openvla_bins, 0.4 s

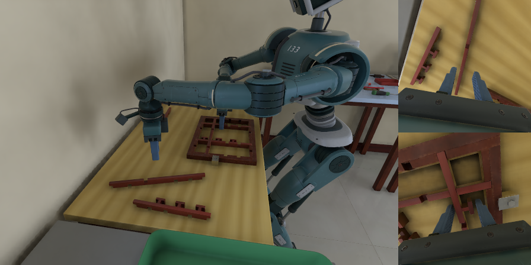R 110 -40 1132, 0 87 50, 17 -49 85, 46. L -137 62 734, 0 86 50, -14 -50 85, 35. Base. Camera 548, 0 -86 -50

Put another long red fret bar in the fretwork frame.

124 99 112 128 131 130 106 128 128 128 128 128 128 81 128 128 128
